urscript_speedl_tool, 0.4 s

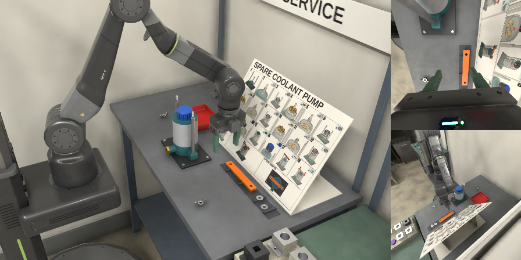R 101 746 1038, -1 100 1, 85 0 52, 70. Base. Camera 873, 0 55 83, 100 0 0

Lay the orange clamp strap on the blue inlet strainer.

speedl(in_tool([-0.092, 0.080, 0.132, 0.00, -0.01, 0.17]), a=5)
rq_move(94)
set_base([0.000, 0.000, 0.000])
